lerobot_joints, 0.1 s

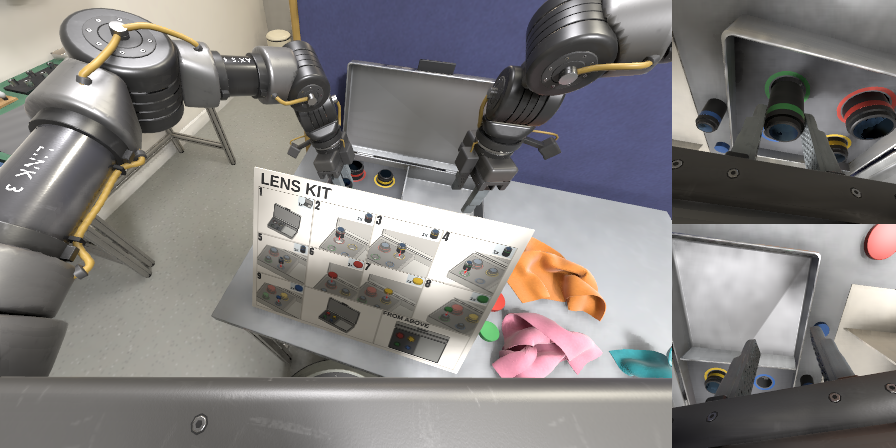R joints 122 35 -122 116 -68 18 74, 482 -265 151, 0 1 -100, -100 -5 0, 55. L joints 100 2 -113 70 -54 29 59, 581 -24 77, -10 -32 -94, 96 -30 0, 37. Torso joints 662. Base. Head 0 54. Camera 123 0 548, 58 0 -81, 0 -100 0
{"right_j1.pos": 122.1, "right_j2.pos": 35.3, "right_j3.pos": -121.6, "right_j4.pos": 115.6, "right_j5.pos": -67.9, "right_j6.pos": 18.4, "right_j7.pos": 74.0, "right_grip.pos": 50, "left_j1.pos": 100.4, "left_j2.pos": 2.0, "left_j3.pos": -113.1, "left_j4.pos": 70.2, "left_j5.pos": -54.2, "left_j6.pos": 28.8, "left_j7.pos": 58.7, "left_grip.pos": 34, "t1.pos": 661.7, "forward.pos": 0.0, "left.pos": 0.0, "turn_left.pos": 0.0, "pan.pos": 0.1, "tilt.pos": 54.3}

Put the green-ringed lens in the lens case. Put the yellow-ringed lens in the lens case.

{"right_j1.pos": 122.2, "right_j2.pos": 35.3, "right_j3.pos": -121.6, "right_j4.pos": 115.6, "right_j5.pos": -68.0, "right_j6.pos": 18.5, "right_j7.pos": 74.0, "right_grip.pos": 50, "left_j1.pos": 101.4, "left_j2.pos": 1.9, "left_j3.pos": -115.1, "left_j4.pos": 70.9, "left_j5.pos": -51.9, "left_j6.pos": 29.8, "left_j7.pos": 60.1, "left_grip.pos": 0, "t1.pos": 660.7, "forward.pos": 0.0, "left.pos": 0.0, "turn_left.pos": 0.0, "pan.pos": 0.1, "tilt.pos": 54.2}
